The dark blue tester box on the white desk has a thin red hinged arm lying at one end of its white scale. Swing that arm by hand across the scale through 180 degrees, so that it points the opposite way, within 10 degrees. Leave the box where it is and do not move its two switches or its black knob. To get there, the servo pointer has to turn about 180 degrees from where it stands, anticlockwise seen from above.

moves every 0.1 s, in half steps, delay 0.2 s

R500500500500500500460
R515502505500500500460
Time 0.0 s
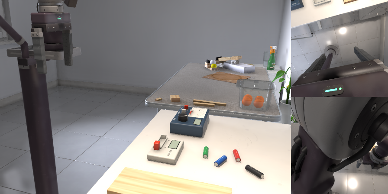C517 R435538446500600500467500406110e427428490

R541506514500500500460
R572510523500500500460
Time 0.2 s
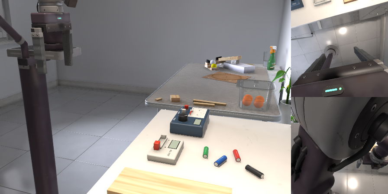C517 R435538446500600500467500406104e427428490

R597514532500500500460
R610518539500500500460
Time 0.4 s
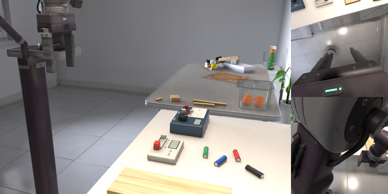C517 R442539448500600500466500406066e431428491

R617524543500500500460
R614526543500500497474
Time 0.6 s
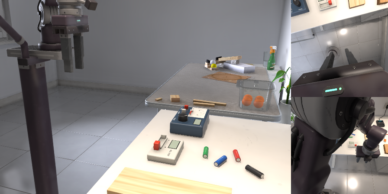C517 R452541452499600500466500406026e437430493

R612528542
R611528543
